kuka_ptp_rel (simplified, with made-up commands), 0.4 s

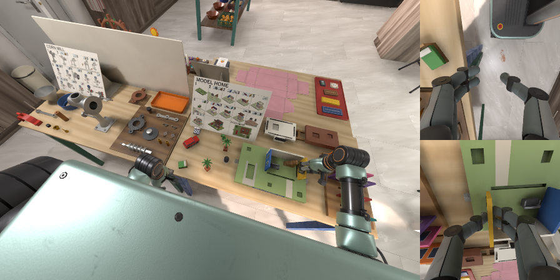R joints 6 23 96 27 -94 -87, 475 -344 85, 13 7 -99, -1 100 7, 2, tips 0 -10 145, 12 10 146, -12 9 147. L joints -34 15 127 12 -92 6, 234 276 48, 0 0 -100, -100 5 0, 35, tips 0 27 145, 12 -25 146, -12 -26 146. Torso joints 822. Base. Camera 116 20 769, 49 15 -86, 30 -96 0

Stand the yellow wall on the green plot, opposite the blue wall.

R: PTP_REL {A1 1.34, A2 -0.68, A3 -1.99, A4 -0.80, A5 -0.13, A6 -0.84}
R: GRIP(0.0)
